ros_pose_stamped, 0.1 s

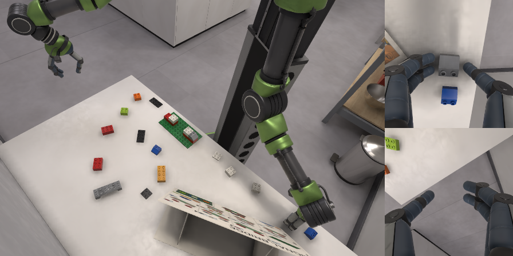R 646 -226 964, -1 0 -100, 100 1 -1, 46, tips 0 -33 146, 12 31 146, -12 31 146. L -45 536 778, 0 -1 -100, -94 -35 0, 45, tips 0 32 146, 12 -30 147, -12 -31 147. Base. Camera 488 618 1629, -28 -54 -80, -94 33 11
right_pose: {position: {x: 0.6459, y: -0.2260, z: 0.9638}, orientation: {x: -0.704, y: -0.710, z: 0.005, w: 0.002}}
right_gripper: {position: 0.0464}
right_thumb: {thumb_x: 0.0000, thumb_y: -0.0326, thumb_z: 0.1456}
right_index: {index_x: 0.0115, index_y: 0.0309, index_z: 0.1465}
right_middle: {middle_x: -0.0115, middle_y: 0.0309, middle_z: 0.1465}
left_pose: {position: {x: -0.0452, y: 0.5362, z: 0.7776}, orientation: {x: 0.821, y: -0.571, z: 0.000, w: 0.003}}
left_gripper: {position: 0.0455}
left_thumb: {thumb_x: 0.0000, thumb_y: 0.0321, thumb_z: 0.1455}
left_index: {index_x: 0.0115, index_y: -0.0304, index_z: 0.1467}
left_middle: {middle_x: -0.0115, middle_y: -0.0306, middle_z: 0.1466}
base: {forward: 0.0000, left: 0.0000, turn_left: 0.000}

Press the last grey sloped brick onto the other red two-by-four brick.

right_pose: {position: {x: 0.6459, y: -0.2262, z: 0.9637}, orientation: {x: -0.704, y: -0.710, z: 0.005, w: 0.003}}
right_thumb: {thumb_x: 0.0000, thumb_y: -0.0325, thumb_z: 0.1449}
right_index: {index_x: 0.0115, index_y: 0.0304, index_z: 0.1462}
right_middle: {middle_x: -0.0115, middle_y: 0.0304, middle_z: 0.1462}
left_pose: {position: {x: -0.0452, y: 0.5364, z: 0.7777}, orientation: {x: 0.821, y: -0.571, z: 0.000, w: 0.003}}
left_gripper: {position: 0.0402}
left_thumb: {thumb_x: 0.0000, thumb_y: 0.0281, thumb_z: 0.1455}
left_index: {index_x: 0.0115, index_y: -0.0264, index_z: 0.1467}
left_middle: {middle_x: -0.0115, middle_y: -0.0266, middle_z: 0.1466}
